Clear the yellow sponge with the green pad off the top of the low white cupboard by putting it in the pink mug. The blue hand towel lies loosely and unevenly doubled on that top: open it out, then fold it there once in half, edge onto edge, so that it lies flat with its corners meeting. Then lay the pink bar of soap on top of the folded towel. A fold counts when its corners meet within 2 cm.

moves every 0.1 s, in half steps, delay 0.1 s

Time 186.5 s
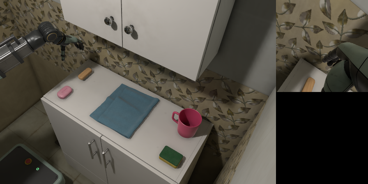C549 R419723511500600500556500583096t515488623i521606624m504606625r487607622e386679472

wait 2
Ri501500500r500489501
Ri502500500m501500500r500458494
Rm502500500r502436467
Rm502500500r503448447
Ri501500500r502476456
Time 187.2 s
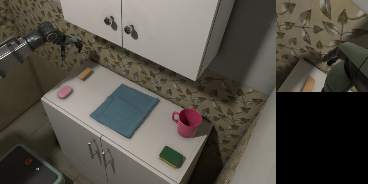C549 R419723511500600500556500583096t515488623i523605624m505606625r488564614e386679472

Rr501496478
Rr500499493
Rr500500495
R505500496r500501496
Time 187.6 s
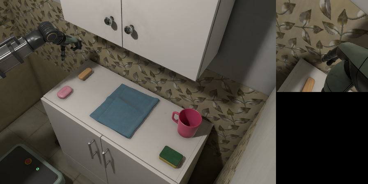C549 R419723511500600500556500583096t515488623i524605624m506606625r490539570e386679472

R513502487499500498500t500501500m500499500
R531506471497500497500
R548512453496500495500i500499500
R567516434496500493500
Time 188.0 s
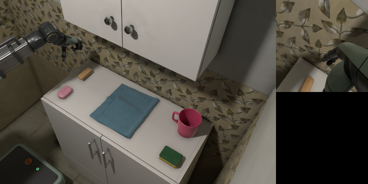C549 R420724509501600500556500583096t515488623i524605624m506606625r490540566e388680471

R581520419493500492500t500502501i500498501m500497500
R591522410493500490500t500501500i500500501m500499500
R593524405493500490500t500502501i500499501m500497500
R595524404493500490500t500501500m501500500
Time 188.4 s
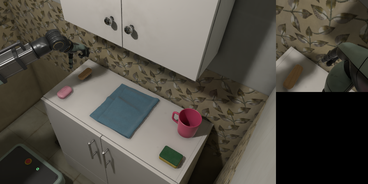C549 R432727497505600497556500583096t515490624i524604625m506604625r490540566e396682463

R595524404493500490500i500499500m500499500
R595524404493500490500
R597524404492500488500t500501500i500499500m500499500
R595524402492502488500
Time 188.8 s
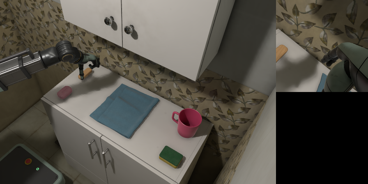C549 R448731481510599493556500583096t515491624i524602625m506603625r490540566e407685452

R595524404492502488500t500501501i500499500m500498500
R595522404491500490500m500499500
R595522404491500490500i500499500m500499500
R597524404493500490500t500501500
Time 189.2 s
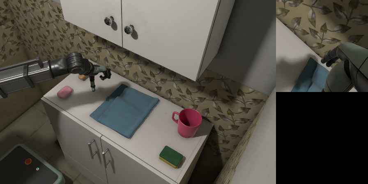C549 R463735465516598489556500583095t515492624i523601625m506601625r490540566e419688441

R595524404492500488500i500499500
R595524404492500488500t500501500m500499500
R595524404492500488500
R595524404493502490500t500501500m500498500
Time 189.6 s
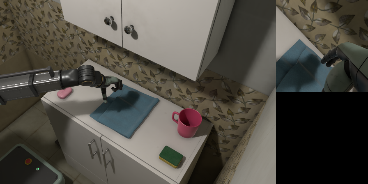C549 R479739449522596485556500583093t515493624i523600625m506601625r490540566e431692429

R595524404493502490500i500499500m500499500
R595524404493500490500t500503500i500498500m500499500
R595524404493500490500t500501500i500499500
R595522404492500488500t500503500i500499500m500498500
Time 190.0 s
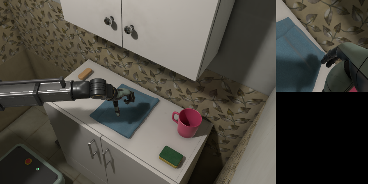C549 R495743434527595482556500583090t515495624i523599625m506600625r490540566e444696418

R595522404492500488500t500501500m500499500
R593524405491500490500t500502500i500499500m500499500
R595524404493500490500t499500500
R595524404493500490500t499500500m500498500
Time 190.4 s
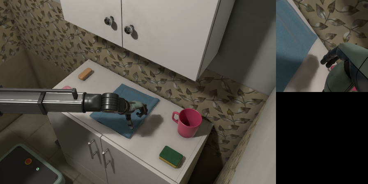C549 R510747418533592478556500583086t515497624i523598625m506599625r490540566e456700406

R596524406492500488500t499500500m500499500
R589522410493500490500t500502500i500499500
R581520419493500490500t501500500m500499500
R565514435
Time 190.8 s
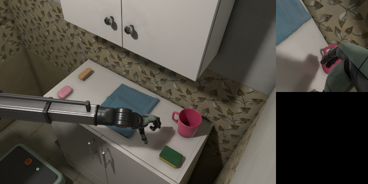C549 R526751402538589474556500583085t514497624i523597625m506597625r490540566e469704394

R548512453496502493500
R528506470
hold
hold
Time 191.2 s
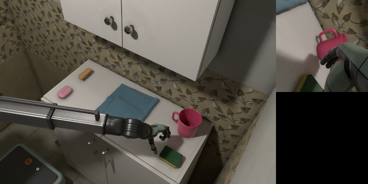C549 R535753392541587472556500583084t515497624i523596625m506597625r490540566e477707386

R501498502
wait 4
R499498504
hold
R499496504
hold
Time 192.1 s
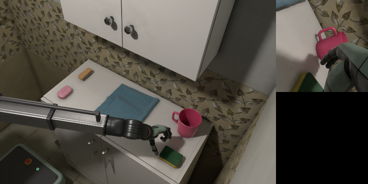C549 R536753392541587472557500582084t515497624i523596625m506597625r490540566e477707386

hold
R499498503
hold
R499500503t500501500i500499500m500499500
R502508499
R504518499t500502500i501498500m500498500
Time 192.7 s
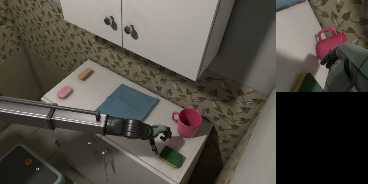C549 R536753392541587472557500582083t515498624i523596625m506596625r490540566e477707386

R509536495t500504500i500498500m500498500
R513550494t500509501i500496501m500495500r500500497
R515560493t500501500i500499500m500499500r500500501
R517560493t500504500i500497500m500497500r500500499
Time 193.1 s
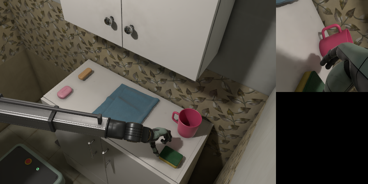C549 R537759391541587472557500582074t515503625i523593626m506593625r490540564e479711385

R513552494t500497499i500501499m501500500r500500502
R509536495i500500499m500499500
R504520499i500501500r500500501
hold
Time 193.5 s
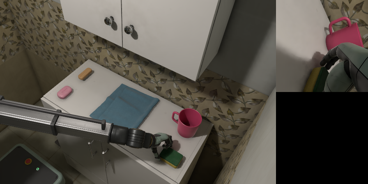C549 R540767390541587472557500582075t515502624i523592625m507592625r490540566e481719384

hold
Rt500504500i500497500m500498500
Rt500508500i500493500m500494500
Rt500510500i500490500m500491500
Rt500511500i500489500m500489500
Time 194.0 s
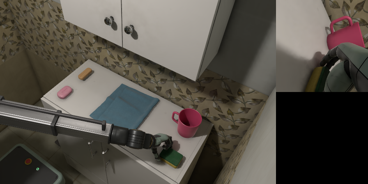C549 R540768390541587472557500582070t515504624i523589625m506590625r490540566e481720384

Rt500506500i500490500m500489500
Ri500495500m500495500
Rt500504500i500495500m500495500
Rt500505500
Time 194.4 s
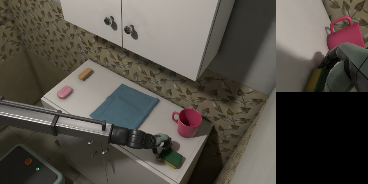C549 R540768390541587472557500582053t515511624i524579626m506579626r490540566e481720384

hold
Rt500505500
Rt500505500
Rt500506500
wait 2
Rt500506500i500497500m500496499r500500499
Rt500511499i500494499m500493498r500500497
R501494502t501516498i499492499m500491498
R501480502t501516498i499492499r500500497
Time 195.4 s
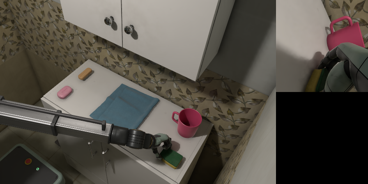C549 R540768390541587472557500582047t515514625i524576626m506577625r490540565e481720384

R501464502i499493499m500492499r500500497
R498450501t500509498m500494499
R498450501t500506499r500500497
R498462501t500504500i500497500m500496500r500501497
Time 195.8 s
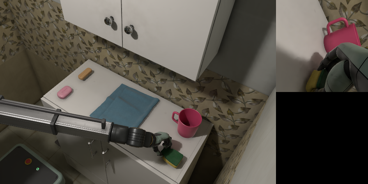C549 R540764390541587472557500582036t516521624i523572625m506572625r490540561e481716384

Rt500502500i500498500m500497500
R501492502r500501500
Rr500500502
Rt500504500i500498500r500500503
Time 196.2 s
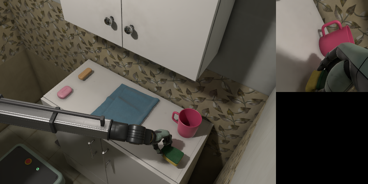C549 R540759390541587472557500582039t516518625i523572625m507573626r490541559e481712384

Rt500504500m500497499
R501496504t500504500r500500503
R502492506504502501500m500498499r500499502
R507482508511508501500t500505499r500499502
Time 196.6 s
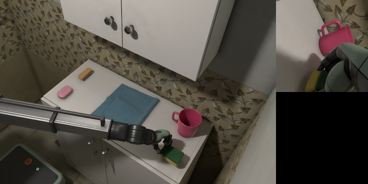C549 R540759390541587472557500582042t515516625i524572626m507573626r490541562e481712384

R511472513518516503500
R518460517526522502500r500500501
R522452522530526503500
R524446524535530504500r500500501
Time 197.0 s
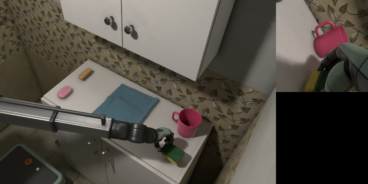C549 R541756392538589476562494578043t515515625i524572626m507573626r490540564e482710384

R525446526537532503500t500505500
R523446526537532505500
R523446526537532503500
R525444526537530503500
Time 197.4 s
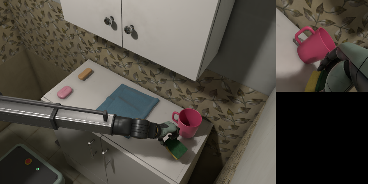C549 R545748396533594488575481564043t515515625i524572626m507573626r490540565e485705385

R524446524537530503500
R524448524537530503500
R523448524537532503500
R523446524537532503500
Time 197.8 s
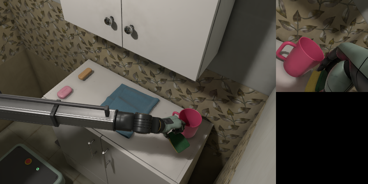C549 R549739400531595503585472545043t515514625i524572626m507573626r490540565e487699387

R523446524537532503500
R523446524537532503500
R523448526537532503500
R521450527537532503500
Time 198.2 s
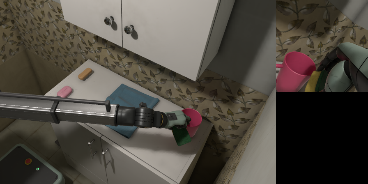C549 R553731404531594517591466522043t515514625i524572626m507573626r490540565e488694389

R523452526537530503500
R523458526537530503500
R523466526537530503500
R523478526537532503500
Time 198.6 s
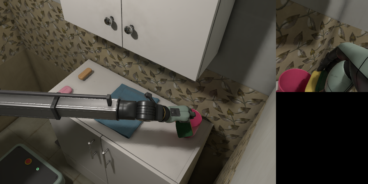C549 R557723409533589531594466499043t515514625i524572626m507573626r490540565e490690393

R522488529537532503500
R522496529537532503500
R522500529537532503500
R524502528537532503500
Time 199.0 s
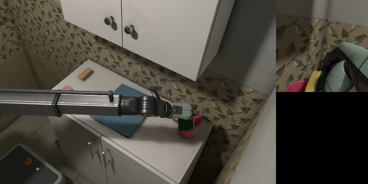C549 R561720413537583542592471476043t515514625i524572626m507573626r490540565e491690398

R524500528537532503500
R522500531537530503500
R522500531537530503500
R521502527535530504500
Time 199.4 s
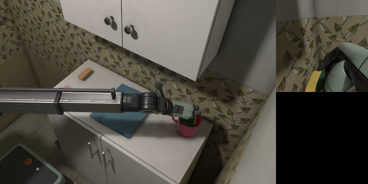C549 R565720418544573551587480454043t515514625i524572626m507573626r490540565e493693403

R519502525533528504500
R516500522526522502500
R510500518520516502500
R506500511511510501500
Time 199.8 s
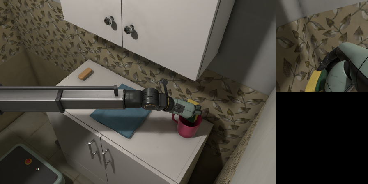C549 R568720422551564557579491439043t515514625i524572626m507573626r490540565e494695409

hold
R501498502
hold
hold
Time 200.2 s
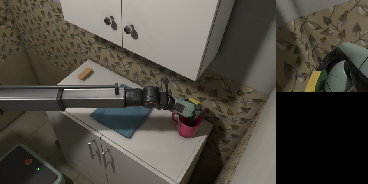C549 R569720423554562558576495435043t515514625i524572626m507573626r490540565e495695411

hold
R499500503
R499508503
R499522503500502500500
R501546502
R501566504498504501500
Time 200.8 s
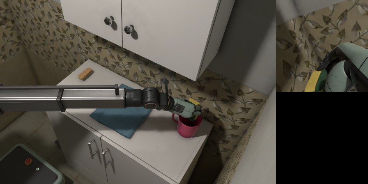C549 R569722423554562557576495435043t515514625i524572626m507573626r490540565e495696411

R501576504498504501500
R499578504498504501500
R499568503
R499556503
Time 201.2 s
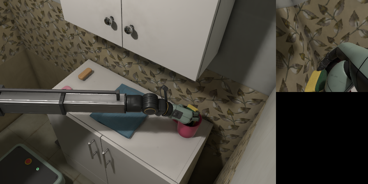C549 R570734423555562556574495433043t515514625i524572626m507573626r490540565e495706412

R501540502
R501526502i500498500
R499514503t500502500i500502500m500501500
R499506503t500497500i500509500m500508500r500500501
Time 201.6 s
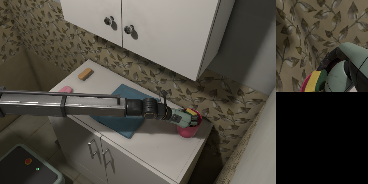C549 R570741424555562556574495433044t515514625i524573626m507574626r490540565e495713412

Rt500493500i500513500m500512500
Rt500494499i500511499m499511499r500500501
Rt500495499i500508499m499507499
Rt500498500i500502500m500502500
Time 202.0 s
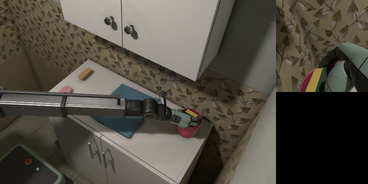C549 R570742424555562556574495433063t515508624i524586625m506586625r490540566e495714413

hold
Rt500501500
Ri500499500
hold
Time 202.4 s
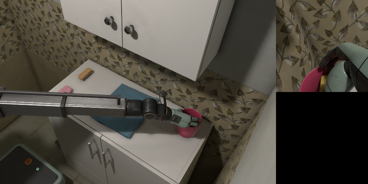C549 R570742424555562556574495433065t515507624i524587626m507587626r490540566e495714413

hold
hold
R498486501
R495474504498500501500t500501500i500499500m500499500
R480464511495496504500
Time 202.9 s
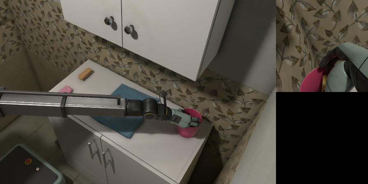C549 R570742424555562556574495433064t515507624i524586626m507587626r490540566e495714413

R460464519489492506500t500502500m500498500
R429480533480484511500t500503500
R403496546473480513500t500508500i500497500m500497499r500500499
R385514554467476515500t500503500m500497500r500500501
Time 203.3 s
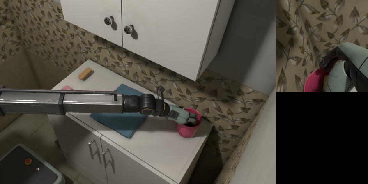C549 R565737426551566554576493436062t515509624i524586626m507585626r490540566e491708414

R377522556467474515500t500502500i500499500m500498500r500500501
R375526557465472515500t500506500i500497500m500496500r500500499
R376526559466472517500t500502500m500497500r500500499
R377528561466472517500t500502500i500495500m500496500r501500500
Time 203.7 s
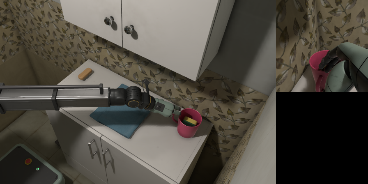C549 R545740434539579547585489449054t515514624i524583626m506582625r490540566e476706421

R379530560466472517500t500502500i500498500r500500501
R379532560466472517500t500508499i500497499m500496499r500500499
R378536558466472517500t500502500i500498500m500498500r499500500
R378538558466472517500t500499500i500499500
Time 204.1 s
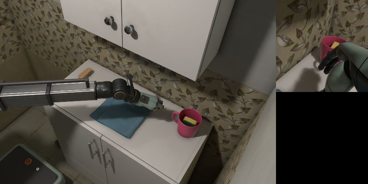C549 R525746443524590535593489465045t515518624i524579625m506578625r490540566e461705430

R378540558466472517500t500502500i500497500m500498500
R379540560465472515500t500500501i500499500m500499500r500500501
R379540560467474515500t500504500i500496500m500496500
R382544557467474515500i500495500m500496500
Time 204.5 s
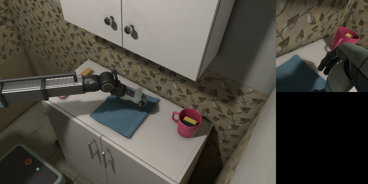C549 R505753452511597520598492481040t515520624i524576625m506576625r490540566e447706439

R391546554471476516500t500503500m500495500
R415554542477482514500i500499500m500499500
R442556529484486509500t500507499i500498500m500498500r500500498
R469554514t500501500i501500500m500500501r501500500
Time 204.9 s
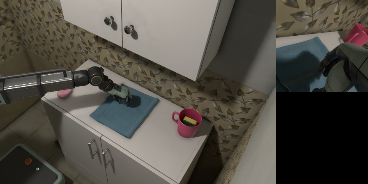C549 R486760460502600504600498496033t515523624i524572625m506571625r490540566e433710449

R486544509t500505499i500497500m500497500r500500499
R489528510t500497500i500499500m500499500r500500501
R480516515
R462506527m500501500
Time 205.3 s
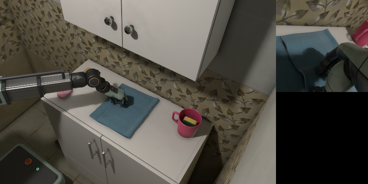C549 R482768462500600500600500499028t515527624i524570625m506569625r490540566e430716451

R445502539
R434502549t500498501
R427502553
R425500554t500498501m500501500
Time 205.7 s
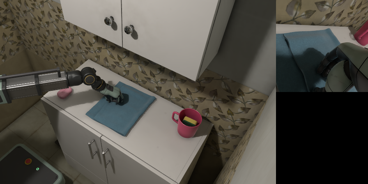C549 R475769467500600500600500499031t515524624i524570625m506570625r490540566e423716456

R423500554
R425500554
R428502551t501498500
R442502542i500501500
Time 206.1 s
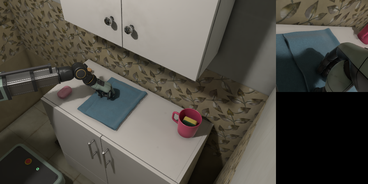C549 R463769476500600500600500499031t515524625i524570625m506570625r490540566e412716462

R458502532t501497500
R476500518
R489500510m500501501
hold
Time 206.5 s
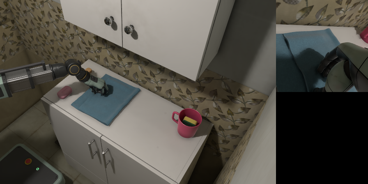C549 R454769481500600500600500499032t515523624i524571625m506570625r490540566e405716466

Ri500499501
hold
Ri500499500
R500498500
R499490498
R491480490498502501500
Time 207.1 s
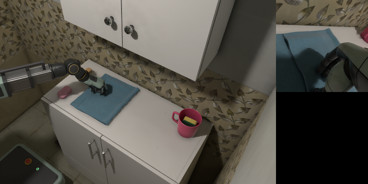C549 R454769482500600500600500499032t515523624i524570626m506570626r490540566e404716467

R480470477496504499500
R463464457496506499500t499501500
R446462437493508498500m500499499
R431466423493510498500
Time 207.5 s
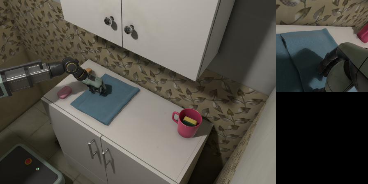C549 R451765479500600499600500497034t515522624i524570626m506571626r490540566e401713465

R422468414491512497500t500501500
R422474414491512497500
R428476420491510499500
R441482435493508498500
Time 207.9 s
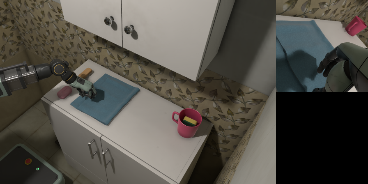C549 R440760465502600495600498491032t515523624i524570626m506570625r490540566e389709456

R457486451494506500500
R473492469496504499500
hold
hold
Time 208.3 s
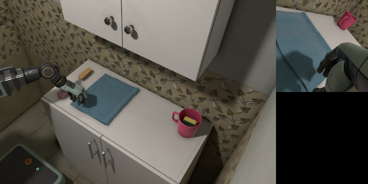C549 R431757456502600491599497488032t515523624i524570626m506570625r490540566e380707449

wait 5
R502500499
hold
hold
R501510502
